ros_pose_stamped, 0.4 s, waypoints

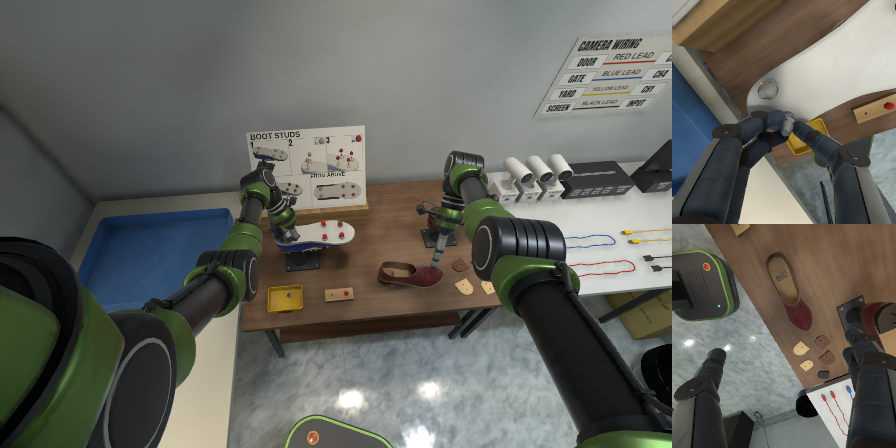R 673 -116 1065, 0 0 -100, 100 0 0, 126, tips 0 -75 146, 12 74 147, -12 74 147. L 626 355 960, 2 10 -100, -20 -98 -10, 4, tips 0 17 144, 12 -7 146, -12 -1 145. Base. Camera 107 21 1817, 58 17 -80, 28 -96 0
right_pose: {position: {x: 0.6726, y: -0.1160, z: 1.0648}, orientation: {x: -0.707, y: -0.707, z: 0.001, w: 0.001}}
right_gripper: {position: 0.1261}
right_thumb: {thumb_x: 0.0000, thumb_y: -0.0748, thumb_z: 0.1456}
right_index: {index_x: 0.0115, index_y: 0.0736, index_z: 0.1467}
right_middle: {middle_x: -0.0115, middle_y: 0.0736, middle_z: 0.1467}
left_pose: {position: {x: 0.6261, y: 0.3552, z: 0.9605}, orientation: {x: -0.994, y: 0.099, z: -0.004, w: 0.049}}
left_gripper: {position: 0.0044}
left_thumb: {thumb_x: 0.0000, thumb_y: 0.0174, thumb_z: 0.1445}
left_index: {index_x: 0.0115, index_y: -0.0074, index_z: 0.1458}
left_middle: {middle_x: -0.0115, middle_y: -0.0009, middle_z: 0.1452}
base: {forward: 0.0000, left: 0.0000, turn_left: 0.000}

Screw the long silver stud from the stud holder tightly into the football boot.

right_pose: {position: {x: 0.6724, y: -0.1155, z: 1.0649}, orientation: {x: -0.707, y: -0.707, z: 0.002, w: 0.001}}
left_pose: {position: {x: 0.6302, y: 0.3547, z: 0.9620}, orientation: {x: -0.803, y: 0.594, z: -0.025, w: 0.036}}
left_gripper: {position: 0.0000}
left_thumb: {thumb_x: 0.0000, thumb_y: 0.0060, thumb_z: 0.1402}
left_index: {index_x: 0.0115, index_y: 0.0023, index_z: 0.1416}
left_middle: {middle_x: -0.0115, middle_y: -0.0004, middle_z: 0.1445}
base: {forward: 0.0001, left: 0.0001, turn_left: 0.000}
